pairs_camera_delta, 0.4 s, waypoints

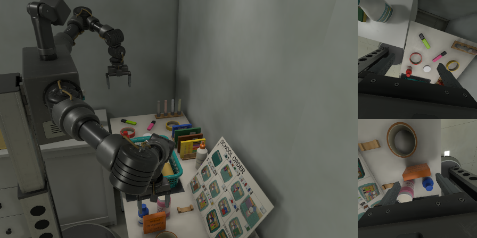R -95 334 1081, -4 86 51, -95 13 -29, 92. L -350 -195 1677, -4 86 51, 94 -14 31, 110. Base. Camera 1820, 4 -86 -51

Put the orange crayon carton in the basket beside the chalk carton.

R: position x=+1 y=+7 z=+3 rotation rx=-0.3 ry=+0.1 rz=+0.1 | L: position x=+1 y=+0 z=+2 rotation rx=-0.1 ry=+0.0 rz=+0.1 | base forward=+0 left=+0 turn_left=+0.0
